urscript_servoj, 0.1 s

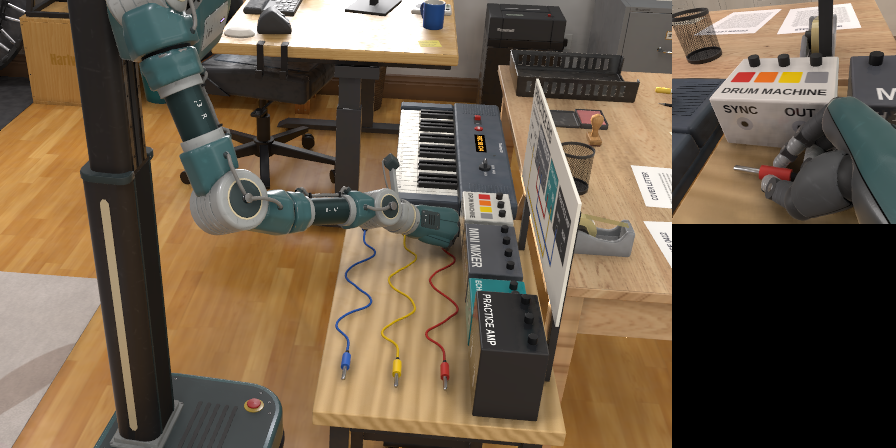R joints 23 17 -60 74 0 -16 87, 534 116 13, 10 71 -70, 99 -2 12, 1, tips 19 35 124, 16 58 126, 6 44 68, -10 40 60, -21 39 55. Torso joints 787. Base. Camera 552 -1352 832, -14 86 -49, 98 17 2
servoj([0.4095, 0.2988, -1.0440, 1.2984, 0.0020, -0.2725, 1.5161])
rq_move(252)
set_thumb([0.019, 0.035, 0.124])
set_index([0.016, 0.058, 0.126])
set_middle([0.006, 0.044, 0.068])
set_ring([-0.010, 0.040, 0.060])
set_little([-0.021, 0.039, 0.055])
set_torso([0.787])
set_base([0.000, 0.000, 0.0000])

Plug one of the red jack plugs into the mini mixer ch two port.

servoj([0.4062, 0.3152, -1.0440, 1.3387, 0.0079, -0.3016, 1.5139])
rq_move(255)
set_thumb([0.017, 0.052, 0.118])
set_index([0.019, 0.041, 0.119])
set_middle([0.006, 0.044, 0.066])
set_ring([-0.010, 0.040, 0.058])
set_little([-0.021, 0.040, 0.053])
set_base([0.000, 0.000, -0.0002])
